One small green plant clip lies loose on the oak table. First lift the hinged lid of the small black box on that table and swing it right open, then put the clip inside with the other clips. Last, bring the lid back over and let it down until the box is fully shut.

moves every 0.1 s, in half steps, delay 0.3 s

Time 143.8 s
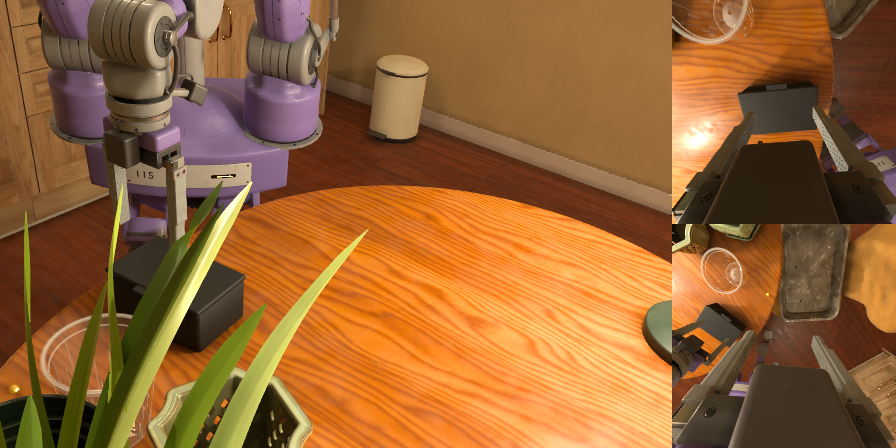C532 R402561389501600500401501488080e401522488 L453612419499600500414500551080e482515511

hold
hold
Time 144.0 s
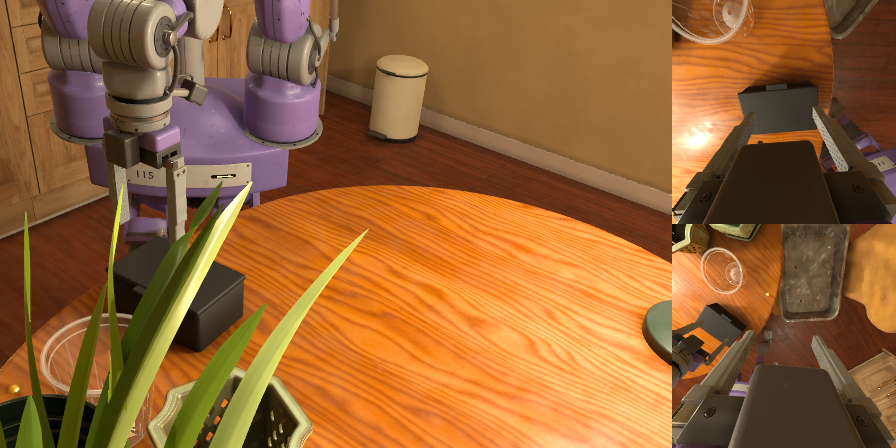C532 R402561389501600500401501488080e401522488 L453612419499600500414500551080e482515511

hold
hold
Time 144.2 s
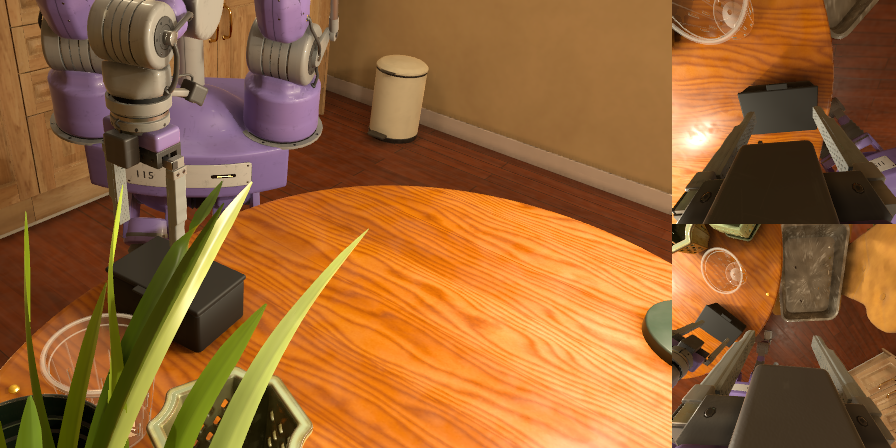C532 R402561389501600500401501488080e401522488 L453612419499600500414500551080e482515511

done
